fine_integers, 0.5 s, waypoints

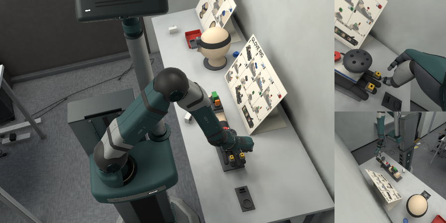R -5 489 164, -11 0 -99, 6 100 -1, 14, tips 15 26 124, 15 67 125, 6 43 74. Base. Camera 687 193 1383, -63 2 -78, 19 97 -13
-543,48861,16388,-859,-30302,83,1383,1506,2640,12408,1526,6734,12524,602,4312,7361,0,0,0

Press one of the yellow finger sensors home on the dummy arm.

3482,45978,23025,-2090,-30261,92,1352,1503,2635,12399,1523,6667,12519,576,4350,7304,-4,-1,3
